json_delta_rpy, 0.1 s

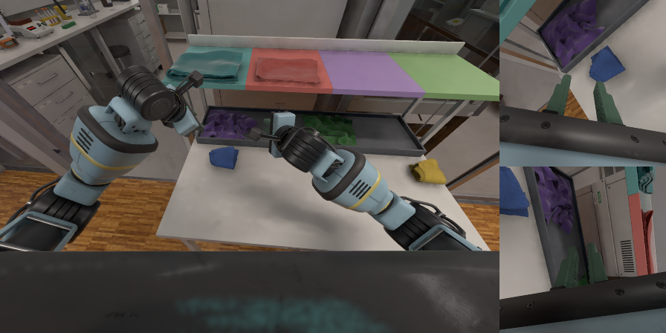R 565 -56 1057, 88 27 -39, 40 0 92, 15. L 558 158 1079, 64 -12 -76, -69 -53 -49, 34. Base. Head 0 52. Camera 125 0 1408, 62 0 -78, 0 -100 0

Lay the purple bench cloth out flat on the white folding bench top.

{"right": {"position": {"x": -0.1, "y": -0.6, "z": -8.6}}, "left": {"position": {"x": -0.6, "y": 0.1, "z": -8.5}}}
